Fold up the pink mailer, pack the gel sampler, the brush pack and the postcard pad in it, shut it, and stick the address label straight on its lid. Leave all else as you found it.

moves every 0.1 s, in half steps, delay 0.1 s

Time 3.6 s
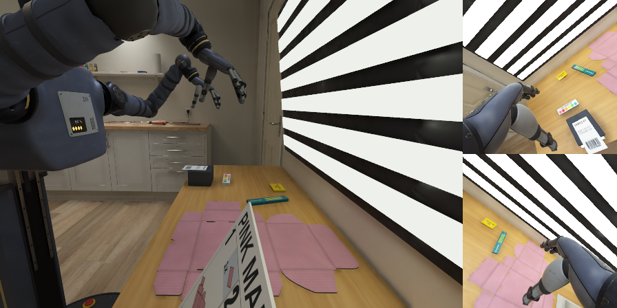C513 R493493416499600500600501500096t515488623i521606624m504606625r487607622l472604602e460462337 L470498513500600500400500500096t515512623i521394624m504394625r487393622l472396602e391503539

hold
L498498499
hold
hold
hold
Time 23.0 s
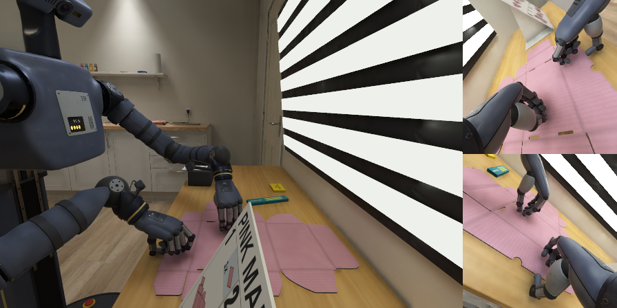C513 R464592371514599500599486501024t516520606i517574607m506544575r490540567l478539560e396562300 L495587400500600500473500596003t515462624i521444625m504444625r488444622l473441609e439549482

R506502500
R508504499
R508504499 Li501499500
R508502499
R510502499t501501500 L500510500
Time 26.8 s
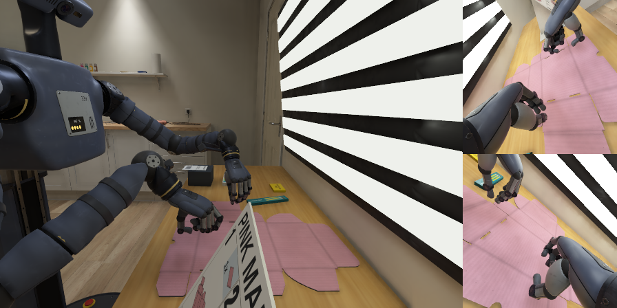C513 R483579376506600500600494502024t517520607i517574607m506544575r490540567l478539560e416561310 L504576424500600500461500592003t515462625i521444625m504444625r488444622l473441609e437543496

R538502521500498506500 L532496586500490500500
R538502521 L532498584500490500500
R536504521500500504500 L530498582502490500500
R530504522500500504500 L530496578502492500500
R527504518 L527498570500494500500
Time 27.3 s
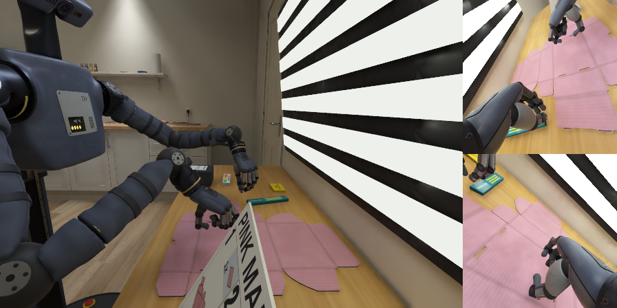C513 R494580382501600500600499502024t517520607i517574607m506544575r490540567l478539560e425560319 L513574449500600500452500588003t515462625i521444625m504444625r488444622l473441609e434538505

R519504513500500502500 L518500551500494500500
R509500507 L508500523
hold
hold
hold
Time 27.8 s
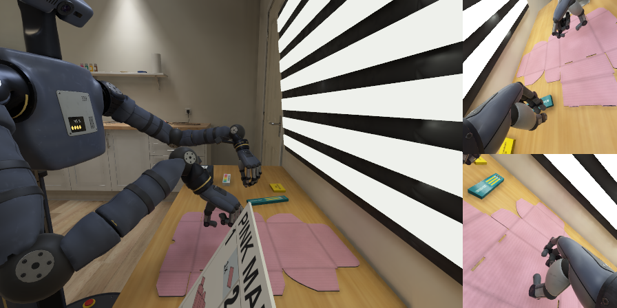C513 R497581384500600500600500502024t517520607i517574607m506544575r490540567l478539560e427559322 L517574458499600500449500586003t515462625i521444625m504444625r488444622l473441609e434536506

hold
hold
R498500498
hold
hold
hold
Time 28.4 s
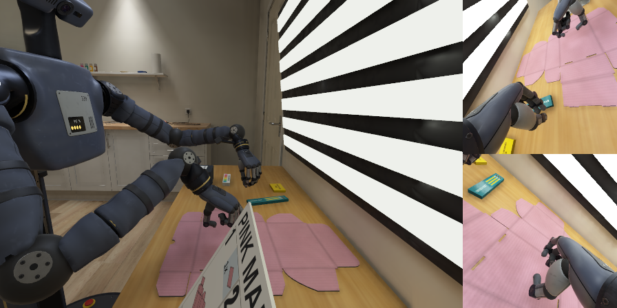C513 R497581384500600500600500502024t517520607i517574607m506544575r490540567l478539560e427559321 L517574458500600500449500586003t515462625i521444625m504444625r488444622l473441609e434536506

Rt500500501i499501503
Rt500495508i499508511m499501511r500499504l501499501
Rt501485516i501519517m499509532r499502525l502495512
Rt500475516i502523514m498538547r497527550l499509537
Rt499475508i504519506m499559538r496555550l493541547
Rt499484501i502511500m499553518r498564529l491563530
Rt498492498i503506499m500529503r500537507l494552508
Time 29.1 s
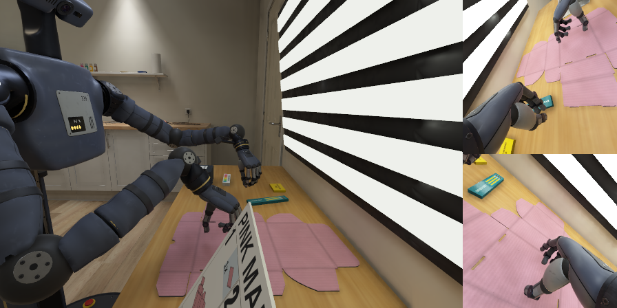C513 R497581384500600500600500502076t517496625i518600625m504576623r488562616l478547598e427559321 L517574458500600500449500586003t515462625i521444625m504444625r488444622l473441609e434536506

Rm500510499r501518498l498527495
Rr500507498l501510496
Rt500503501i501499500m500500499r500504499
R500508500i500496501m500497500r500499499
R500520500r500497500
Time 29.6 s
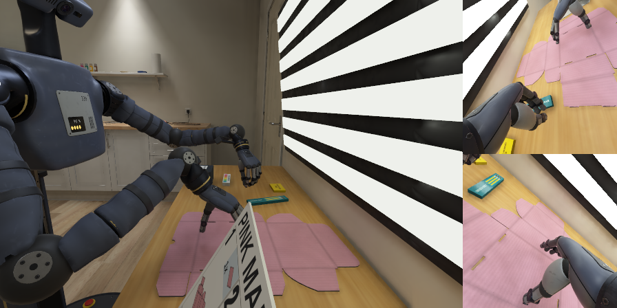C513 R497581384500600500600500502096t515489623i521605624m504605625r487605622l472602604e427560321 L517574458500600500449500586003t515462625i521444625m504444625r488444622l473441609e434536506

R500526500498498500500
R500526500
R500520498
R500510498
R500502500
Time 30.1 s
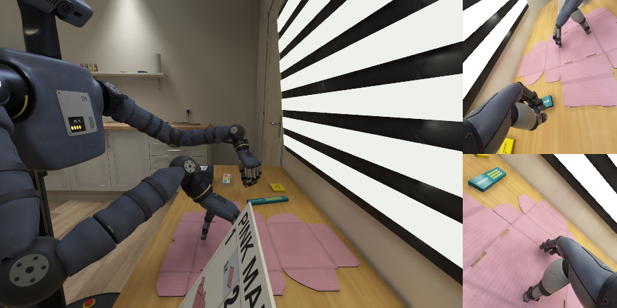C513 R497586384500600499600500503095t515492624i521602625m504603625r487603622l472602603e425561321 L517574458500600500449500586003t515462625i521444625m504444625r488444622l473441609e434536506

hold
hold
R500504500
R500510500502502500500
R498514500
R498514500
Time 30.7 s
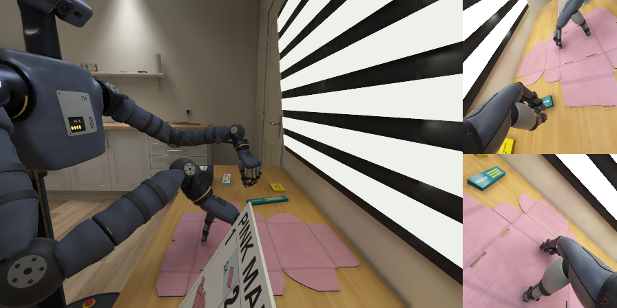C513 R497588384500600500600500502095t515492624i521602625m504603625r487603622l472602603e425561321 L517574458500600500449500586003t515462625i521444625m504444625r488444622l473441609e434536506

hold
Rm500499501
hold
Rm500499501
hold
Rm500498501
R500512498
Rm501498502
hold
Rt500501500
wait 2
Rt500502500
R492512499t500503500
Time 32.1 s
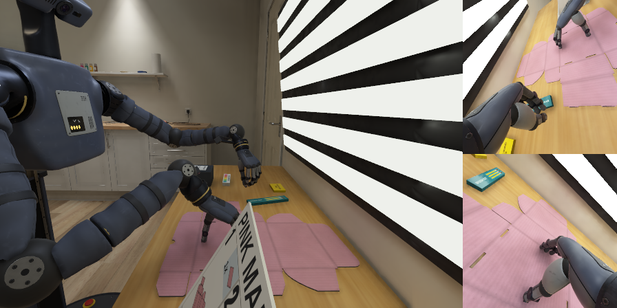C513 R497588384502600500600498502096t515491624i521602625m504602625r487603622l472602603e424561321 L516574458500600500449500586003t515462625i521444625m504444625r488444622l473441609e434536506

R484512499500500504500t500505501
R478512502500502504500
R470512502498502502500
R466512502m500496500
R466512500t502497500
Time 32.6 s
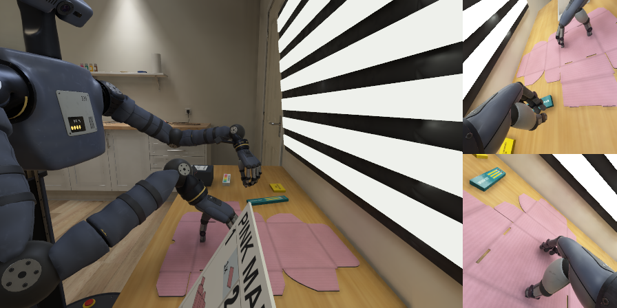C513 R493588384502600500600498501088t514499625i521602625m505603626r487603622l472602603e422562321 L517574458500600500449500586003t515462625i521444625m504444625r488444622l473441609e434536506

R468510500500502500500
R470510500t502496499m499501499
R478510500500500498500t502496499
hold
Rt502496499m500501500
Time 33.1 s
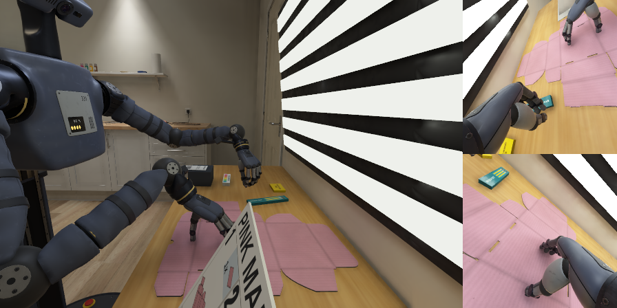C513 R487588385502600500600498500086t515500625i521602625m504601625r487603622l472602603e418564320 L517574458500600500449500586003t515462625i521444625m504444625r488444622l473441609e434536506

hold
Rt502496500
hold
hold
hold
R504496502498500498500t502492498i500504499m500504500r500504500l499502499
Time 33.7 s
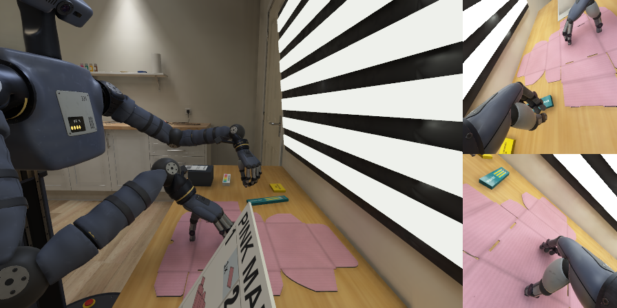C513 R487588384502600501600498500087t516499625i521602625m504602625r487603622l472602603e418564320 L517574458500600500449500586003t515462625i521444625m504444625r488444622l473441609e434536506

R508492503494500494500
R514492505493500492500t500494499
R519498507496500496500t498495499
R527502506496500496500t498496500
R528506504
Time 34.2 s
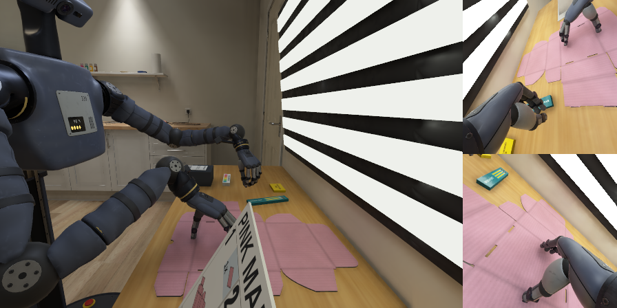C513 R490587385504600496600496500096t516490623i521606624m504606625r487607622l472604603e421563322 L517574458500600500449500586003t515462625i521444625m504444625r488444622l473441609e434536506

R518504503t499499500
hold
hold
hold
Rt499494498
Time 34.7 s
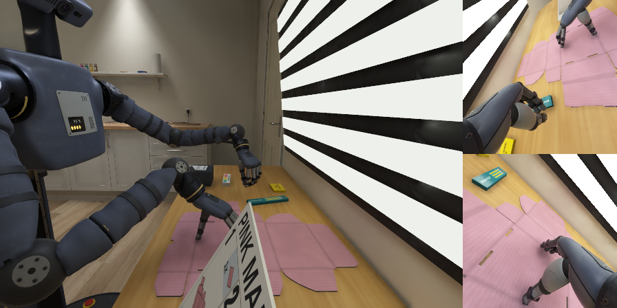C513 R493587386505600495600495501096t515488623i521606624m504606625r487607622l472604603e423563323 L517574458500600500449500586003t515462625i521444625m504444625r488444622l473441609e434536506

Rt498487494
hold
hold
hold
Rt500499500
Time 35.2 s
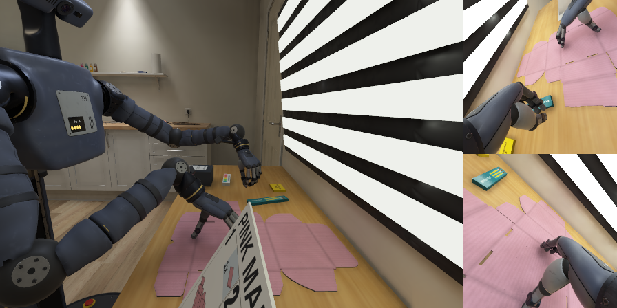C513 R493587386505600495600495501096t514475617i521606624m504606625r487607622l472604603e423563323 L517574458500600500449500586003t515462625i521444625m504444625r488444622l473441609e434536506

hold
hold
hold
R500504500
R500512500
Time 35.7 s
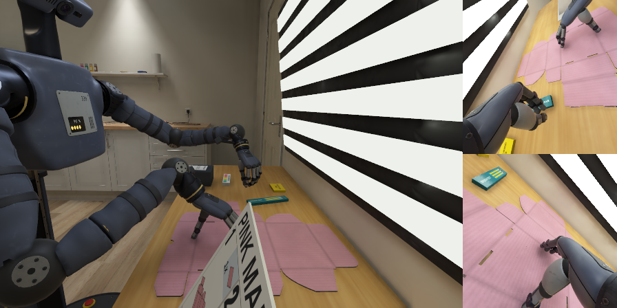C513 R493588386505600495600495501096t514476618i521606624m504606625r487607622l472604603e422563323 L517574458500600500449500586003t515462625i521444625m504444625r488444622l473441609e434536506

R500516500
R500512500
hold
Rt501498499
hold
Rt501498498
Rt501500499
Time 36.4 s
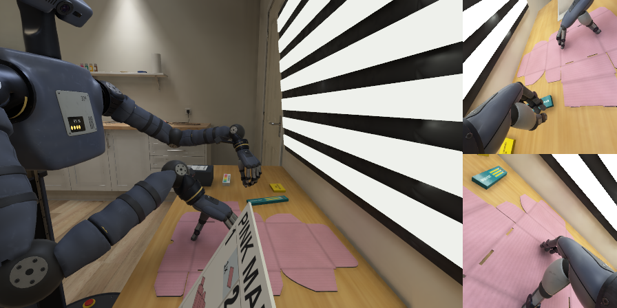C513 R494589386506600495600494500096t513475617i521606624m504605625r487607622l472604603e422563323 L517574458500600500449500586003t515462625i521444625m504444625r488444622l473441609e434536506

hold
Rt496503501
hold
hold
R496492498503500512500t499501501
R490482495506498522500
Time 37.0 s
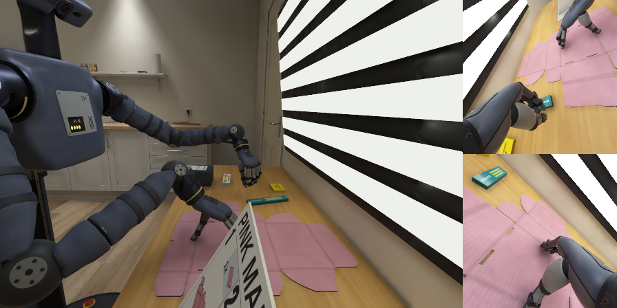C513 R493589386507600495600493500096t511475617i521606624m503606625r487607622l472604603e422563323 L517574458500600500449500586003t515462625i521444625m504444625r488444622l473441609e434536506

R484484495506498524500t499501500
R478490498504500524500t498500500
R504502502500500494500
R516504501
hold
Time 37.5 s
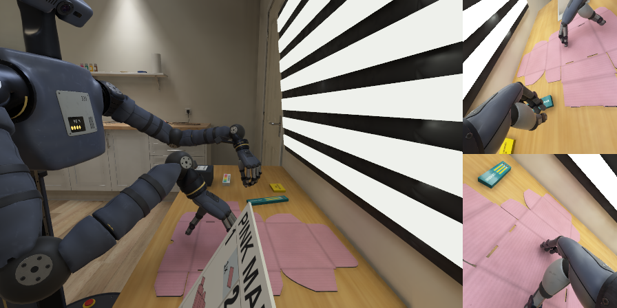C513 R491586386495600499600505501096t509477618i521606624m504606625r487607622l472604602e423563324 L517574458500600500449500586003t515462625i521444625m504444625r488444622l473441609e434536506

hold
hold
Rt503509504i501510495m500513497r499513495l498506496
Rt506521507i502508497m501518495r498517493l496505497
Rt507526507i502509496m501518494r498517492l496505497
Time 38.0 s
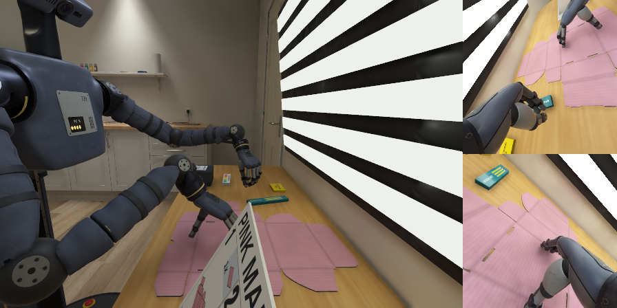C513 R492587386498600498600502501096t510481620i521610622m504613624r487613620l471606601e423563324 L517574458500600500449500586003t515462625i521444625m504444625r488444622l473441609e434536506

Rt506534505i502512493m500516493r498516490l497505496
Rt504529502i501509495m500512495r498513491l498505496
Rt503522500i501509494m500509496r499510493l499505496
Rt502511499i501510492m500507497
Rt501503500i501506495m500506497l498505496
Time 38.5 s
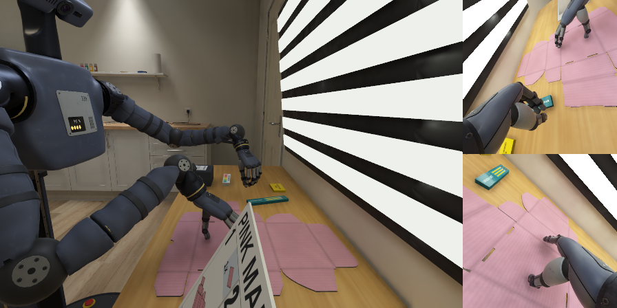C513 R492587386498600498600502501092t518523626i524624615m504635616r484635606l467612597e423563324 L517574458500600500449500586003t515462625i521444625m504444625r488444622l473441609e434536506

Ri501507495m500506497l498505496
Rt499499500i501506495m500504498l498504495
Rt499497501i501506495l499504496
Rt499495501i501506495l499504496
R498498500500500502500t499493501i501506495
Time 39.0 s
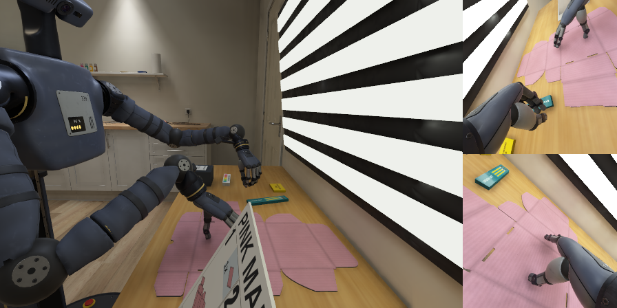C513 R492587386498600498600502501096t518521627i525632609m504642612r484636606l465619591e423563324 L517574458500600500449500586003t515462625i521444625m504444625r488444622l473441609e434536506

R488494503501500508500t499493500i500504496l500501499
R480490505501500516500t499494500i500501499
R474492506502500522500
R474498506502500524500t500498500
R484500505
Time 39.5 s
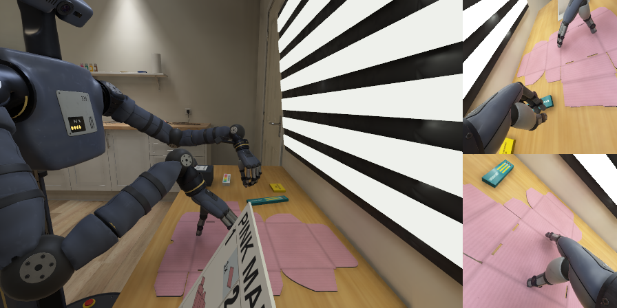C513 R487585387485599499599515501096t516513627i525636606m504642612r484636606l465620590e424562325 L517574458500600500449500586003t515462625i521444625m504444625r488444622l473441609e434536506

R494500502t500501500
Rt500501500
hold
hold
R500506500
R500512500
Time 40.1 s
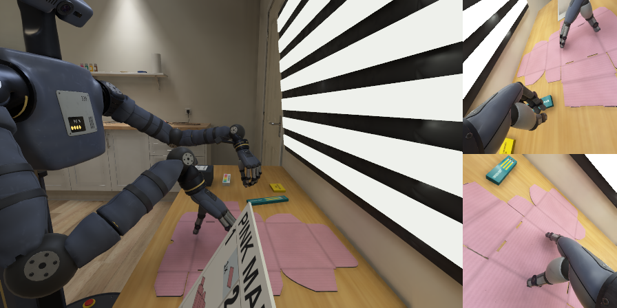C513 R485585387481598500598519501096t517513627i525636606m504642612r484636606l465620590e425563327 L517574458500600500449500586003t515462625i521444625m504444625r488444622l473441609e434536506

R500512498498502502500
R500510498
R500508500500500500500m499500500
hold
Rm498499501
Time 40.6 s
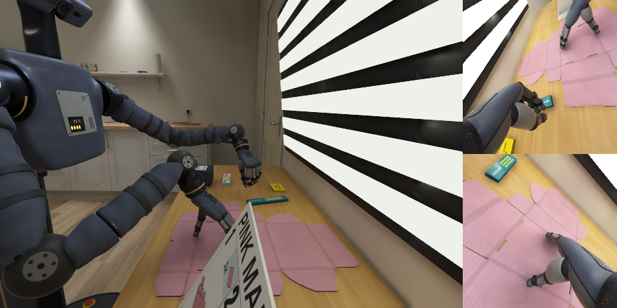C513 R485587387482598499598518501096t517513627i525636606m504643611r484636606l465620590e424563327 L517574458500600500449500586003t515462625i521444625m504444625r488444622l473441609e434536506

R500506498
Rm499498501
hold
Rm499498502
hold
R498506498m500498503
R490506499
R482508499
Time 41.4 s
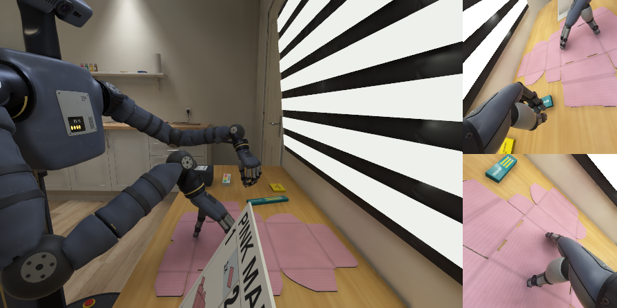C513 R485587387483598499598517501096t517513627i525636606m504643612r484636606l465620590e424563327 L517574458500600500449500586003t515462625i521444625m504444625r488444622l473441609e434536506

R476506500m500495503
R470506500m500495503
R468506498
R468506498m501492505
R472506500m501488508
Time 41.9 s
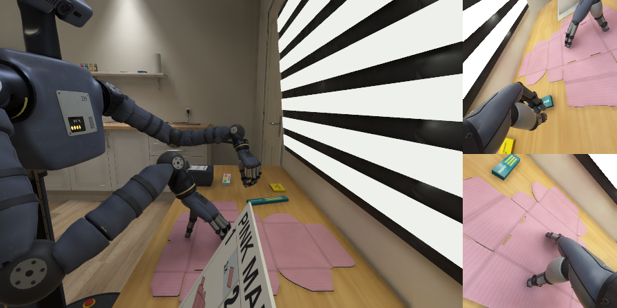C513 R479588387483598499598517501096t517513627i525636606m504646609r484636606l465620590e420565325 L517574458500600500449500586003t515462625i521444625m504444625r488444622l473441609e434536506

R476506500m501486510
R484506499m500488509
Rm500491508
R494508500m499493507
Rm499494506
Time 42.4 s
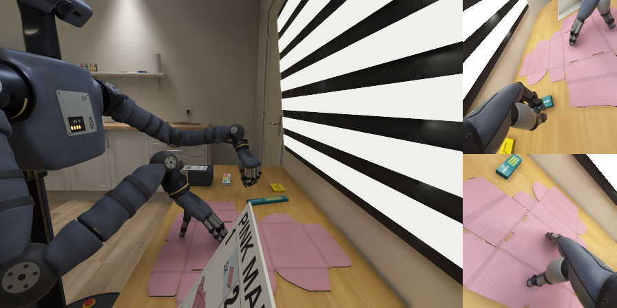C513 R475588387483599499599517501096t517514627i525636606m505642612r484636606l465620590e418566324 L517574458500600500449500586003t515462625i521444625m504444625r488444622l473441609e434536506

Rm498494506 B499500500
Rm499493505 B491500500
Rm499494504 B476500500
Rm500498501 B461500499
Rm502496503 B451500499
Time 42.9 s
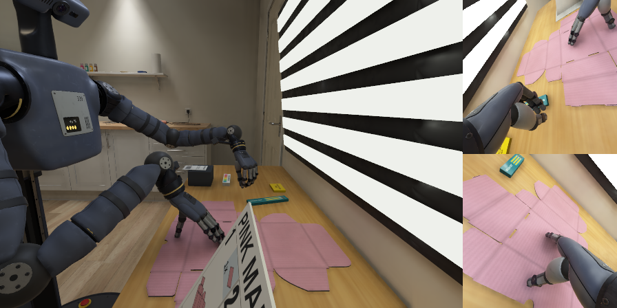C513 R470588388483599499599517501096t517514627i525636606m503647608r484636606l465620590e413566325 L511575458499600500449499586003t515462625i521444625m504444625r488444622l473441609e429536506

Rm503494504 B449500499
Rm504492506 B453500499
Rm503490507 B465500499
Rm501486510 B481500500
Rm498484511
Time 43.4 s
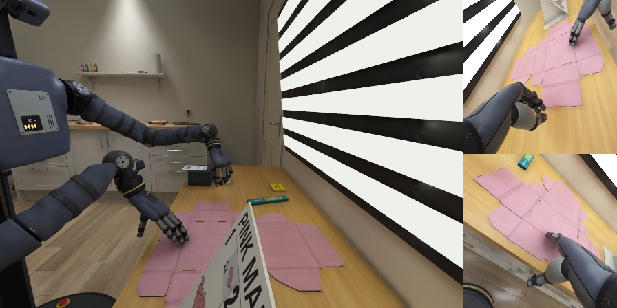C513 R444588387483599499599517501096t517513627i525636606m507643611r484636606l465620590e387566324 L486574458500600500449500586003t515462625i521444625m504444625r488444622l473441609e404536506

Rm495486510
Rm493488508
Rm492493506
Rm491498503
Rm492500501
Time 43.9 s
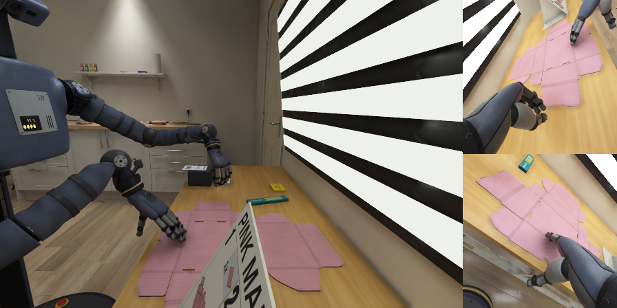C513 R445587388484599499599516502096t517514627i525636606m502640615r484636606l465620590e388566324 L486574458500600500449500586003t515462625i521444625m504444625r488444622l473441609e404536506

Rm494502498
Rm499503496
Rm503506493
R500500500500500500500m508506493
Rm511501497
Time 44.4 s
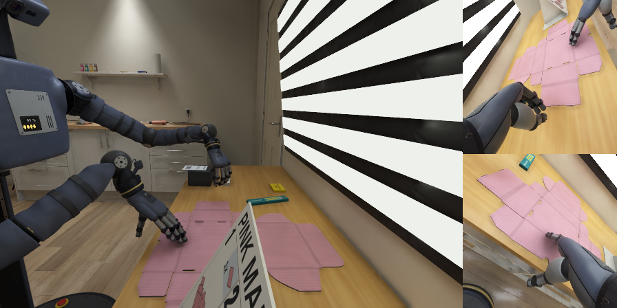C513 R445588387483599499599517501096t517513627i525636606m501646608r484636606l465620590e387566324 L486574458500600500449500586003t515462625i521444625m504444625r488444622l473441609e404536506

R502498500m507496502
R512486497m499495505
R524470494502502504500m495497505
R542472495m495498503
R558488498
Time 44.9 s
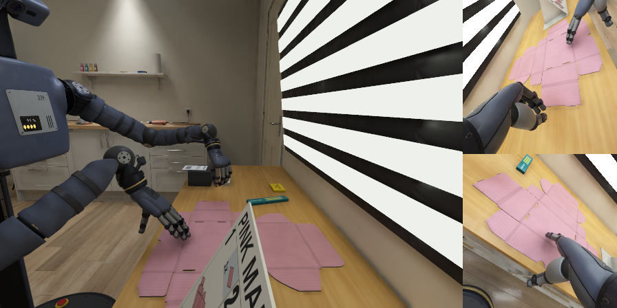C513 R448584387482598500598518501096t517513627i525636606m506644611r484636606l465620590e390565325 L487574458500600500449500586003t515462625i521444625m504444625r488444622l473441609e404536506

R574498501
R584498500
R584498502
R578500500e547468511
R562508502e542466497
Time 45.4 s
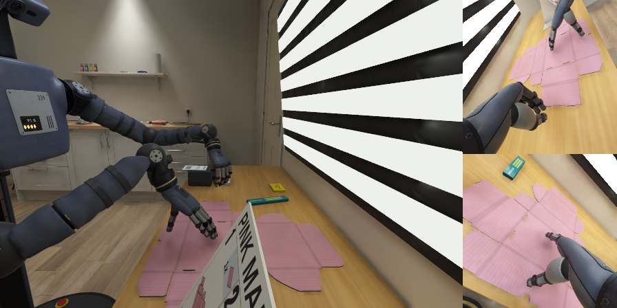C513 R469583387481598500598519501096t517514627i525636606m504642612r484636606l465620590e401559330 L487574458500600500449500586003t515462625i521444625m504444625r488444622l473441609e404536506

R548520499
R528520498
hold
hold
R498500500
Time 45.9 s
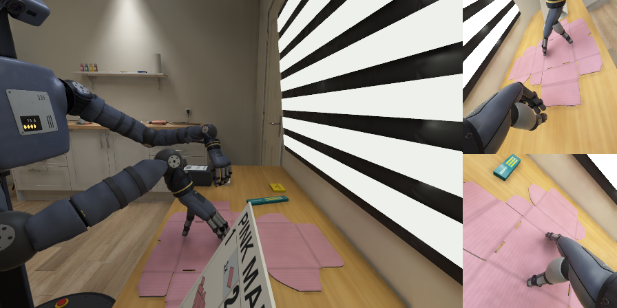C513 R478586387482598500598518501096t517514627i525636606m504642612r484636606l465620590e407554330 L487574458500600500449500586003t515462625i521444625m504444625r488444622l473441609e404536506

hold
R500506500
R500510500
R500510500
R498510500m500500501
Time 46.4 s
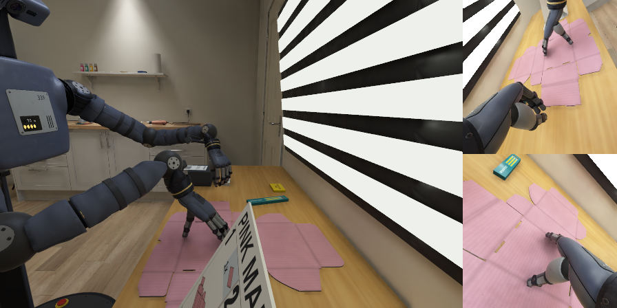C513 R478587387482598500598518501096t517514627i525636606m504643611r484636606l465620590e407555330 L487574458500600500449500586003t515462625i521444625m504444625r488444622l473441609e404536506

hold
Rm501499502
Rm501497503
R500508500m501496503
hold
Rm502496502
Rm502496502
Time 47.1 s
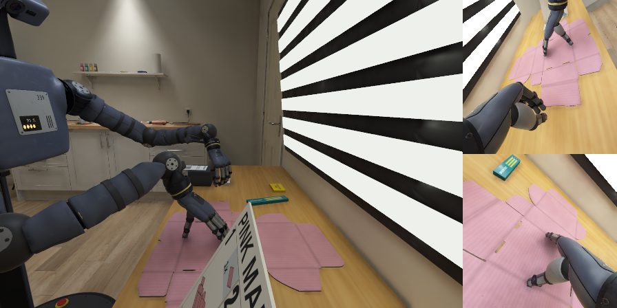C513 R478588387484599500599516501096t517514627i525636606m504643612r484636606l465620590e406555330 L486574458500600500449500586003t515462625i521444625m504444625r488444622l473441609e404536506

hold
hold
R490508499m501496503
R482508499m501497504
R472506500m501495505
R468506500m500494506
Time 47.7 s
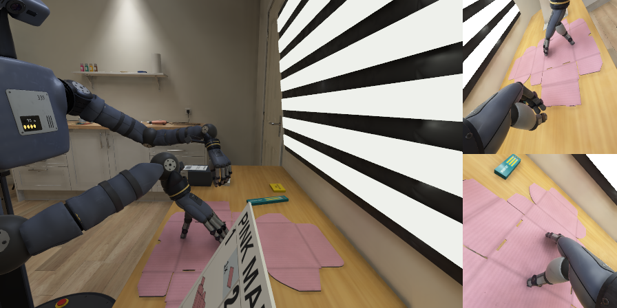C513 R475588387484599500599516501096t517514627i525636606m505646609r484636606l465620590e404557329 L487574458500600500449500586003t515462625i521444625m504444625r488444622l473441609e404536506

R464506499m499490509
R462506499m499488510
R460508499m498485511
R458508499m498489507
R458508499m499493505
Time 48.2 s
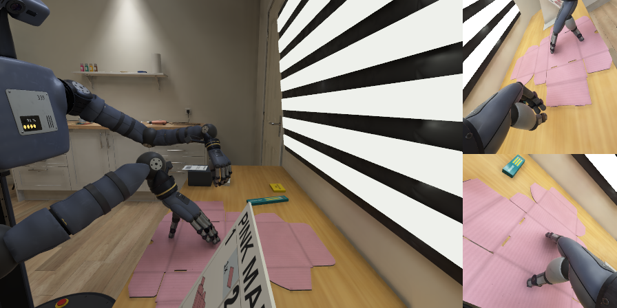C513 R466588387485599500599515501096t517513627i525636606m503642613r484636606l465620590e399560327 L487574458500600500449500586003t515462625i521444625m504444625r488444622l473441609e404536506

R458510497m500495502
R458508497m501495502
R456506499m503495503
R458506501t499499500m503492506
R460506499m503491508
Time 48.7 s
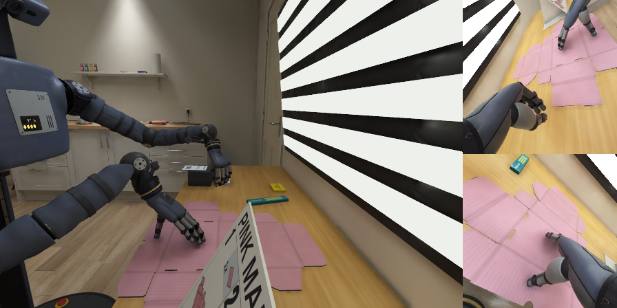C513 R456588387484599500599516501096t517514627i525636606m504644609r484636606l465620590e395562325 L487574458500600500449500586003t515462625i521444625m504444625r488444622l473441609e404536506

R462506499t500500501
R464508499t501501500m500492508
R468508500m498490509
R472508500t497498498m497488509
R480508499t497494498m495487509
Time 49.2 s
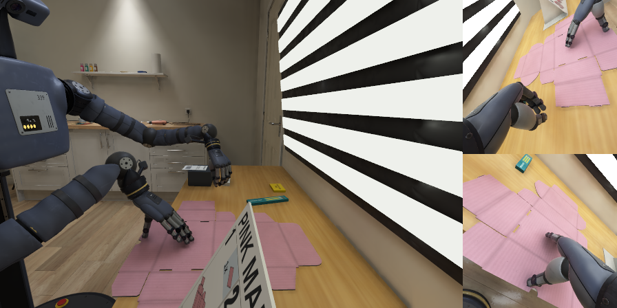C513 R448588387485599500599515501096t517514627i525636606m505645611r484636606l465620590e390564323 L487574458500600500449500586003t515462625i521444625m504444625r488444622l473441609e404536506

R488508499t500497500m495490507
Rt505499501m496491506
Rm498493504
Rt500503500m500494503
Rt498503500m502493504
